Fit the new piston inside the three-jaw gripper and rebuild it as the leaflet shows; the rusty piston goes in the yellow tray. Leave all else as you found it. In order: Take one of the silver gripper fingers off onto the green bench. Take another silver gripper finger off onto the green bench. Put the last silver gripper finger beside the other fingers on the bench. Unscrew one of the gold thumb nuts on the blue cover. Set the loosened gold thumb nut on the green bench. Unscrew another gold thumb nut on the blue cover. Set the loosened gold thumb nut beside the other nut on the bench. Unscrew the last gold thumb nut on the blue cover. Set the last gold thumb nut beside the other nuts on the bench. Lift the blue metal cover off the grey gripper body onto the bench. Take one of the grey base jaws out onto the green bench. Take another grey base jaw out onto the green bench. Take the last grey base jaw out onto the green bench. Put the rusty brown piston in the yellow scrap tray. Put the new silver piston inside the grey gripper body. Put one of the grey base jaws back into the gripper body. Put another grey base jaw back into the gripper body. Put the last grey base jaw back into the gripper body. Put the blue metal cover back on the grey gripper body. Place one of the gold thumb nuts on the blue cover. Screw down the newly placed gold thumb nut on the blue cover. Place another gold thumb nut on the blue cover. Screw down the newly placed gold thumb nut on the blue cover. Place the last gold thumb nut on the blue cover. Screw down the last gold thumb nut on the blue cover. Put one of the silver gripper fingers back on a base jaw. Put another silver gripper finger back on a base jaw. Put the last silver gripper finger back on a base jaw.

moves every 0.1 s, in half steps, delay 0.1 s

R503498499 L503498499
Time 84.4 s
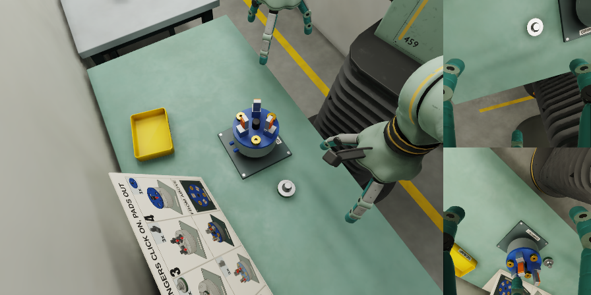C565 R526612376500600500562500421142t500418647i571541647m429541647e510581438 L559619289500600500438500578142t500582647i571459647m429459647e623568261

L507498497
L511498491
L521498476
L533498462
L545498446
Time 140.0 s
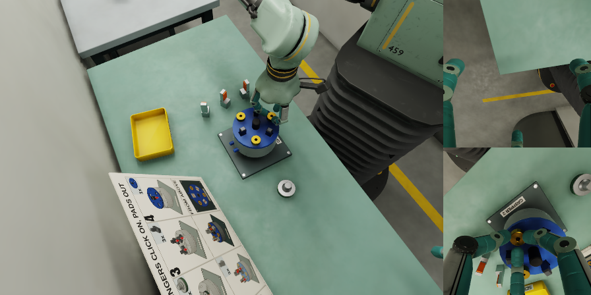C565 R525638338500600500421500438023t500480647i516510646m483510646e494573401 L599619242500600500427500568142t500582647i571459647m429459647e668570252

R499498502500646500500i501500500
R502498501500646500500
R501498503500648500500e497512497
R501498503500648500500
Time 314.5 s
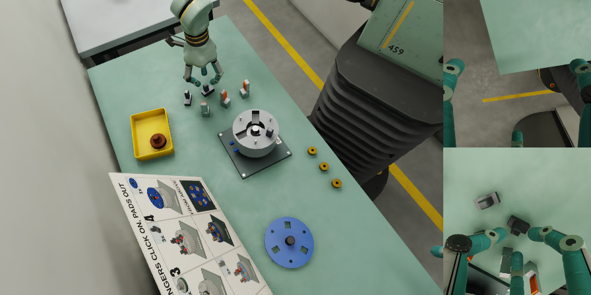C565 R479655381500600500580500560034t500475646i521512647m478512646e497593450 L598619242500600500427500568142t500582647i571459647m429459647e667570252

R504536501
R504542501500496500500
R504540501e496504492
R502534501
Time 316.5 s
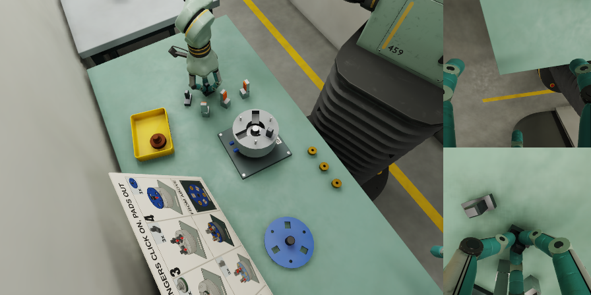C565 R479664381500600500578500562008t500489645i511505646m488505646e497595449 L598619242500600500427500568142t500582647i571459647m429459647e667570252

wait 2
R502482501
R503466499i487497494
R505440491500504500500
R513418482500506500500
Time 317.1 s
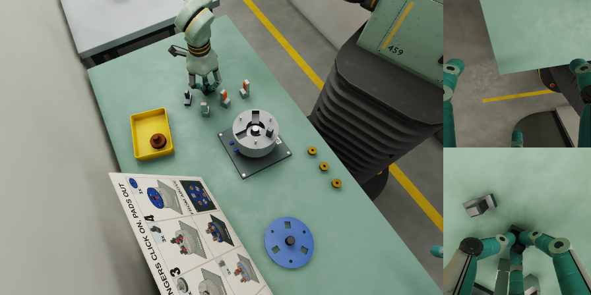C565 R479663381500600500578500562008t500489645i511505646m488505646e497594449 L598619242500600500427500568142t500582647i571459647m429459647e667570252

R523402462500508500500i486496493m513496494
R532394444500508500500t500506496i484496491m515496492
R540396423500510500500t500508496i482495490m517495491
R546404411500510500500i482494490m518494490
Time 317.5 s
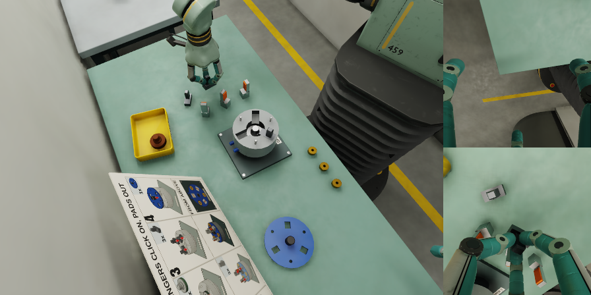C565 R482650377500600500581500559008t500489645i511506646m488506646e496589446 L598619242500600500427500568142t500582647i571459647m429459647e667570252

R552414402500510500500
R557424395500510500500i482494490
R559434390500510500500m518495490
R560444386500510500500i481495490e495450376
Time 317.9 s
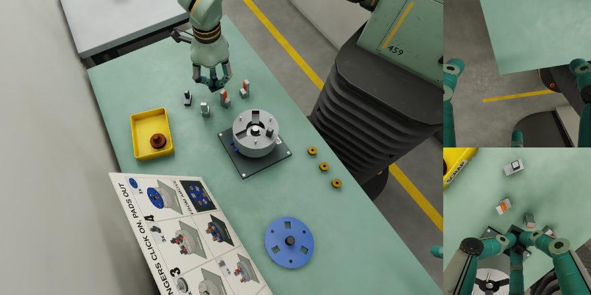C565 R489636362500600500584500555008t500490645i510506646m488506646e493581433 L598619242500600500427500568142t500582647i571459647m429459647e667570252

R561456382500510500500
R562468380500510500500
R561490384500510500500t500506497
R557512393498510499500
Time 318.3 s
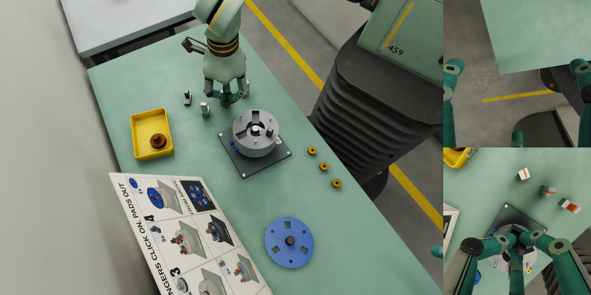C565 R499628341500600501587500550008t500490645i510506646m488506646e493573409 L598619242500600500427500568142t500582647i571459647m429459647e667570252

R543534420498508499500m518495490
R527544450498506499500
R515536478i481495489
hold
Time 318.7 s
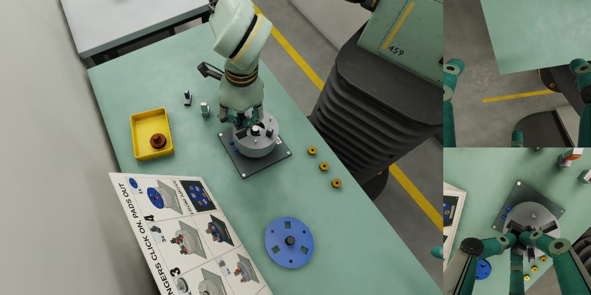C565 R505632329500600501589500546008t500490645i510506646m488506646e493575399 L599619241500600500427500568142t500582647i571459647m429459647e668570252

R502508501
R501500503t500505497m518496490
hold
hold
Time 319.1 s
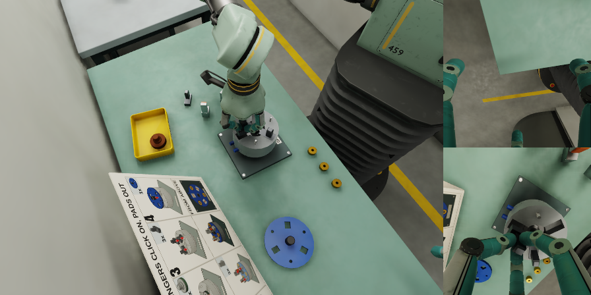C565 R506635328500600500589500545008t500490645i510506646m488506646e493577397 L599619242500600500427500568142t500582647i571459647m429459647e668570252

Rt500505498
hold
hold
R499498504i481496489
Rm519496490
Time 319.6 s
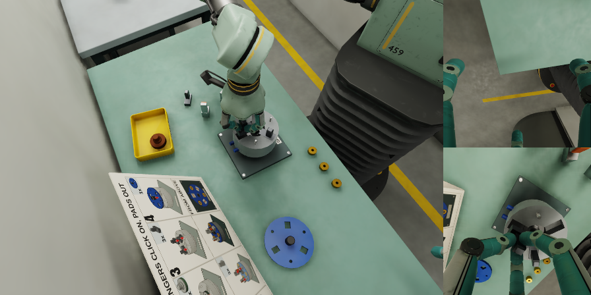C565 R506635328500600500589500545008t500490645i510506646m488506646e493577398 L599619242500600500427500568142t500582647i571459647m429459647e668570252

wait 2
R501496503t500504498
Rm519496490
hold
R501498503501500496500i480496489
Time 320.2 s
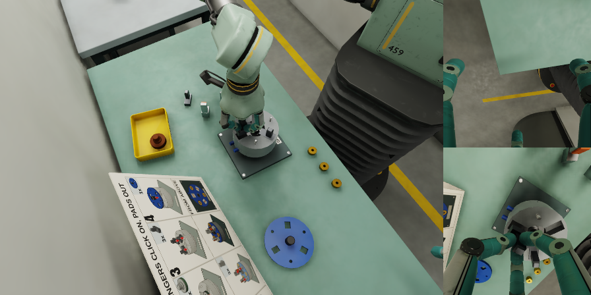C565 R506635328500600500589500545008t500490645i510506646m488507646e493577398 L599619242500600500427500568142t500582647i571459647m429459647e668570252

R499502502505500491500m519497490
R497508501506502489500
R497510501
R499510502
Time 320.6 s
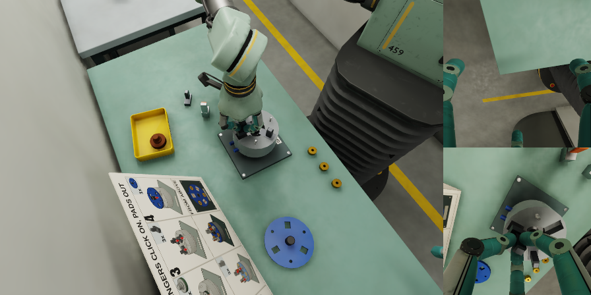C565 R505636328504600503589495545008t500490645i510507646m488507646e493578397 L599619242500600500427500568142t500582647i571459647m429459647e668570252

R501508503t500503498
R503508503
R501508503
R502508501
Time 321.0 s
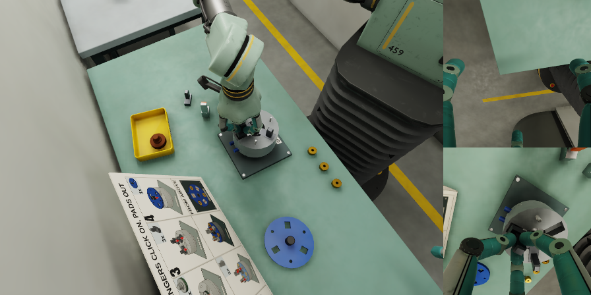C565 R505638328505600503589494545008t500490645i510506646m488507646e493579397 L599619242500600500427500568142t500582647i571459647m429459647e668570252

R502506501
R502508501
R501508503
R501508503
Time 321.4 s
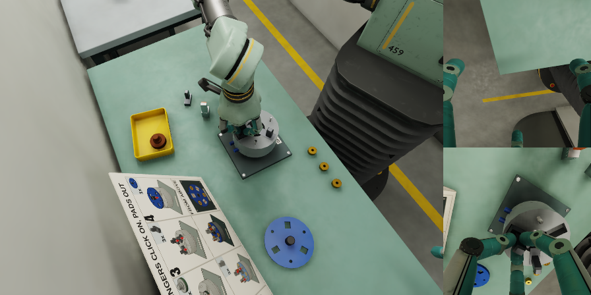C565 R505640328505600503589494545008t500490645i510506646m488507646e492580397 L599619242500600500427500568142t500582647i571459647m429459647e668570252

R501508503
R501508503
R501508503
R501508503
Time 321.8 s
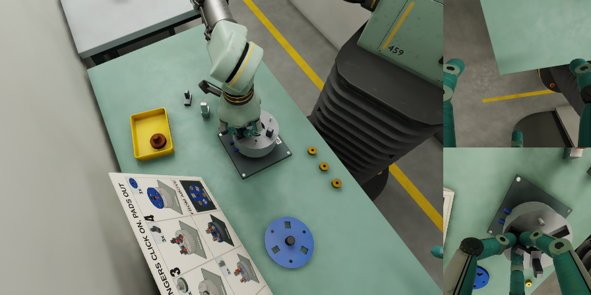C565 R505642328505600503589494545008t500490645i510506646m488507646e492581396 L599619242500600500427500568142t500582647i571459647m429459647e668570252

R501506503
R501504503
R501504503
R499502502t499503499
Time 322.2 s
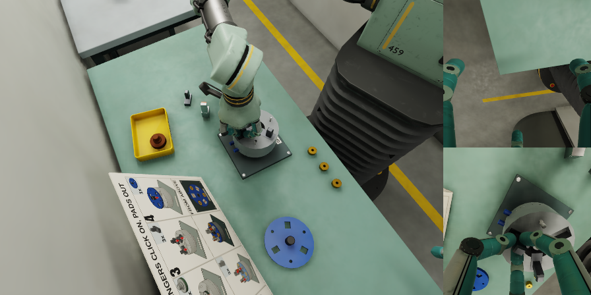C565 R505643328505600503589494545008t500490645i510506646m488507646e492582396 L599619242500600500427500568142t500582647i571459647m429459647e668570252

hold
R497496501
R496496500
hold
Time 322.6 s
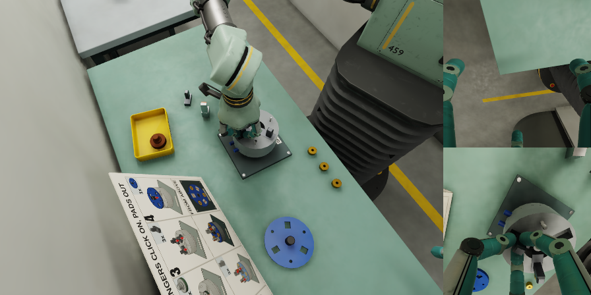C565 R505643328505600503589494545008t500490645i510506646m488507646e492582396 L599619242500600500427500568142t500582647i571459647m429459647e668570252

hold
Rt499503499
Rt499503499
Rt499503499
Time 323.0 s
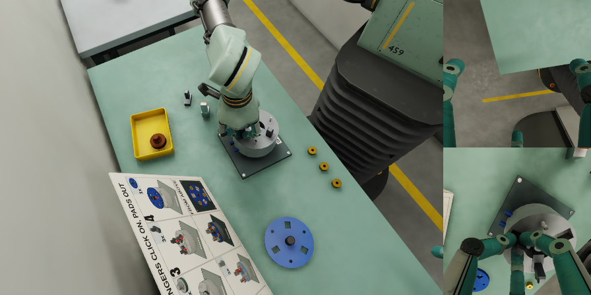C565 R505643328505600503589494545008t500490645i510507646m488507646e492582396 L599619242500600500427500568142t500582647i571459647m429459647e668570252

hold
hold
Rt500501499i490497495m510498495
R501496503t500499500i499500500m501500500
Rt500498500i501501500m499501500
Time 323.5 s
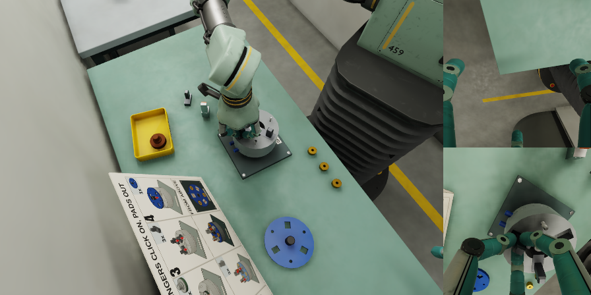C565 R505643328505600503589494545009t500490645i510507646m487508646e492582396 L599619242500600500427500568142t500582647i571459647m429459647e668570252

R501494503t500497500i502501500m498501500
R501482503t500496500i503502499m498502499
R499466504t500499500i500500499m501500499
R491448512t500491501i507504500m493504500
